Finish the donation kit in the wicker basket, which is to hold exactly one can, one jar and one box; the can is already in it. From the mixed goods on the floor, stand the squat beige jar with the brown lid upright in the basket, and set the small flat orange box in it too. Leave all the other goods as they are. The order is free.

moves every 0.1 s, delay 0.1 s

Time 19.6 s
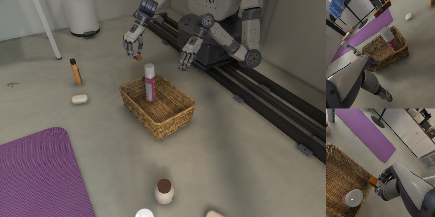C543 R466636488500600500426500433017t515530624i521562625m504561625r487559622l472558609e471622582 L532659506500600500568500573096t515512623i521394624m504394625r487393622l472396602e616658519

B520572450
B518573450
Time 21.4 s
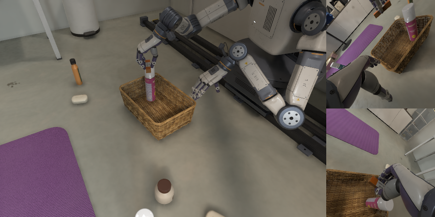C543 R483636464500600500401500484017t515530624i521562625m504561625r487559622l472558609e536622540 L548659444500600500597500525096t515512623i521394624m504394625r487393622l472396602e624658408

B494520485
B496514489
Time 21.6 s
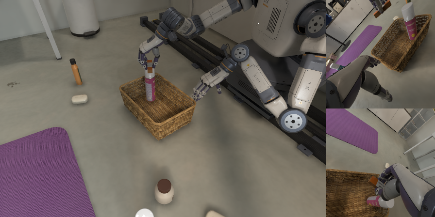C543 R485636464500600500401500486017t515530624i521562625m504561625r487559622l472558609e540622538 L549658443500600500597500523096t515512623i521394624m504394625r487393622l472396602e624658404

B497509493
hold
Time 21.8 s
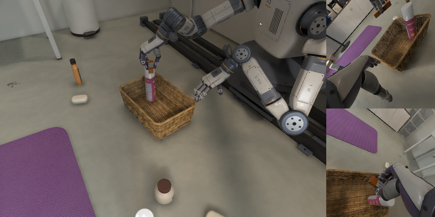C543 R486636464500600500401500488017t515530624i521562625m504561625r487559622l472558609e542622537 L550659442500600500598500521096t515512623i521394624m504394625r487393622l472396602e624658401

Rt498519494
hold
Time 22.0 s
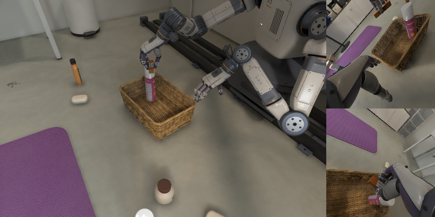C543 R486636464500600500401500488017t515530624i521562625m504561625r487559622l472558609e543622536 L550659441500600500598500521096t515512623i521394624m504394625r487393622l472396602e624658400

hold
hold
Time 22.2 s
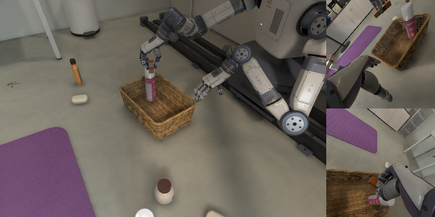C543 R486636464500600500401500488017t514529624i521561625m504561625r487560622l472558609e543622536 L550659441500600500598500521096t515512623i521394624m504394625r487393622l472396602e624658400

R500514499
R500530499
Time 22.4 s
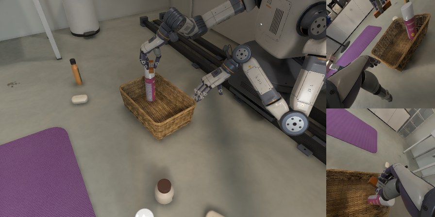C543 R486636464500600500401500488017t514529624i521561625m504561625r487560622l472558609e543622536 L550659441500600500598500521096t515512623i521394624m504394625r487393622l472396602e624658400

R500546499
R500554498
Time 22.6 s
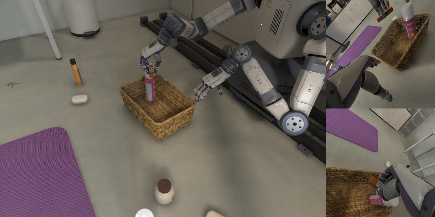C543 R486644464500600500401500488017t514529624i521561625m504561625r487560622l472558609e545625537 L550659441500600500598500521096t515512623i521394624m504394625r487393622l472396602e624658400

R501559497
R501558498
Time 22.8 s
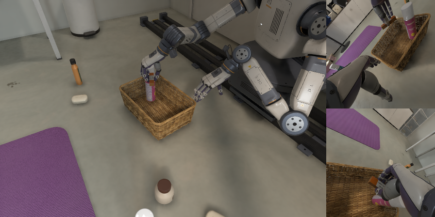C543 R486656463501600500401501488017t514529624i521561625m504561625r487560622l472558609e548630538 L550659441500600500598500521096t515512623i521394624m504394625r487393622l472396602e624658400

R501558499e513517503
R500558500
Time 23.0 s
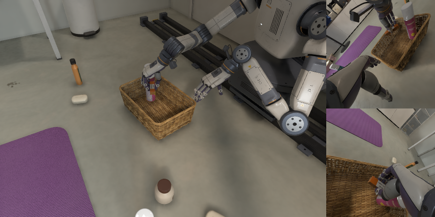C543 R486668463500600500401500488017t514529624i521561625m504561625r487560622l472558609e551634538 L550659441500600500598500521096t515512623i521394624m504394625r487393622l472396602e624658400

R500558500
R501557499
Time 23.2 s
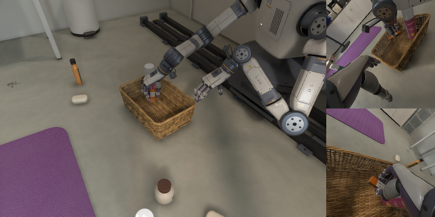C543 R486680463500600500401500488017t514529624i521561625m504561625r487560622l472558609e553637538 L550659441500600500598500521096t515512623i521394624m504394625r487393622l472396602e624658400

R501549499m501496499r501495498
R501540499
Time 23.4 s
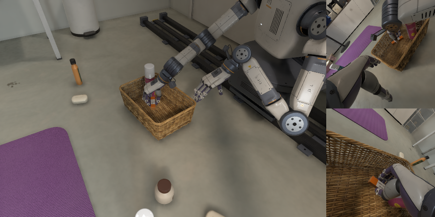C543 R486692463501600500401501488017t514529624i521561625m504561625r487560622l472558609e556640536 L550658441500600500598500521096t515512623i521394624m504394625r487393622l472396602e624658400

R500528500
R500520500
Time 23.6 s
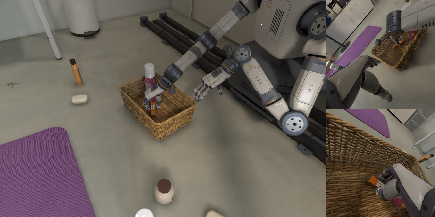C543 R487700463501600500401501488017t514529624i521561625m504561625r487560622l472558609e558642535 L550658441500600500598500521096t515512623i521394624m504394625r487393622l472396602e624658400

R499509500
R500503500
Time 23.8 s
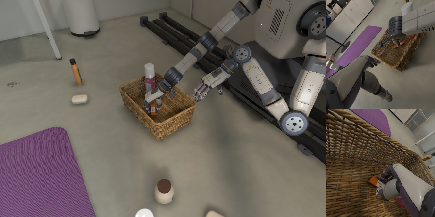C543 R486703463500600500401500488017t514529624i521561625m504561625r487559622l472558609e559643534 L550658441500600500598500521096t515512623i521394624m504394625r487393622l472396602e624658400

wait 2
R500502500t500510497i500495498m500498499r500498499
Rt500499500i500499500m500499500r500499500
Rt500498500i500502500m500502500r500502500l500502500
R501501501t500496500i500504500m500505500r500505500l500505500 L499501498
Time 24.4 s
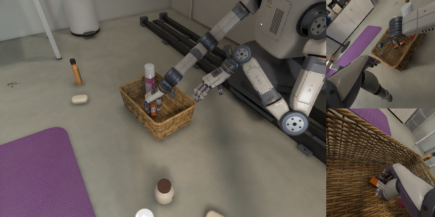C543 R486703463500600500401500488018t514528624i521561625m504561625r487559622l472558609e559643533 L550658441500600500598500521096t515512623i521394624m504394625r487393622l472396602e624658400

R501499501t500491500i500511500m500513500r500512500l500515500 L494503489
R500495501t500487500i500515500m500514500r500515500l500514501 L488505478500499500500
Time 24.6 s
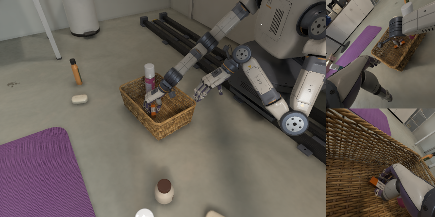C543 R486703463500600500401500488021t514527624i521563625m504563625r487562622l472560609e559643533 L550659441500600500598500521096t515512623i521394624m504394625r487393622l472396602e624658400

R501484500t500491500i500511500l500511500e495496507 L481508466500498500500
R503472501t501497500i500504500m500504500l500508499 L476510459500498500500
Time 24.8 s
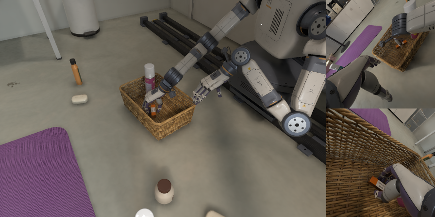C543 R487703463500600500401500488038t514519624i521572625m504573625r487571622l472571610e559643534 L548660437500600500598500522096t515512623i521394624m504394625r487393622l472396602e625657398

R509461503t501501500 L474510455500498500500
R516454505 L473509454500498501500
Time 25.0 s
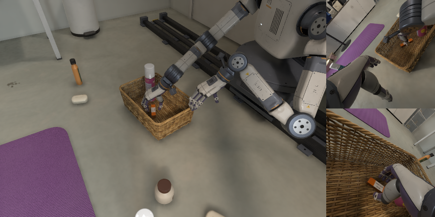C543 R487697463500600500401500488046t515516624i521577625m504576625r487576622l472576610e558642536 L543662428501600500597499523096t515512623i521394624m504394625r487393622l472396602e626655394

R522451508 L473510454500498501500
R525452510500499500500 L474510455500497500500
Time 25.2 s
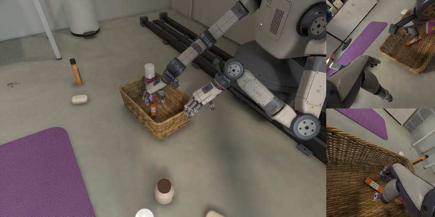C543 R490688464500600500401500488045t515517624i521576625m504576625r487577622l472579609e558642540 L537664419500600500597499524096t515512623i521394624m504394625r487393622l472396602e626653390

R527452511500498499500e496495519 L474510453
R528454513501498499500e495494518 L474510453500498501500
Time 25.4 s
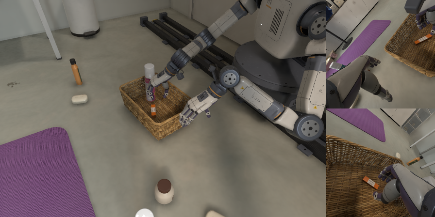C543 R495678466499600500401499487044t515517624i521576625m504576625r487577622l472579609e557642544 L532666409501600500597499526096t515512623i521394624m504394625r487393622l472396602e626651387

R528457518501498499500e496494520 L474511453499498501500
R526461525500497499500 L474511454499497501500
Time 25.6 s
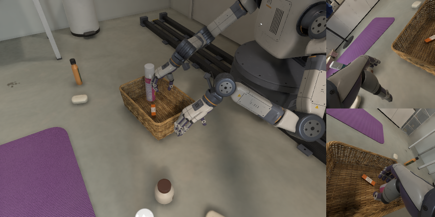C543 R501668469499600500401499486044t515517624i521576625m504576625r487577622l472579609e556641548 L526668399501600501596499527096t515512623i521394624m504394625r487393622l472396602e625649385

R522465534500497499500 L474510454
R519471541 L474511455500498500500
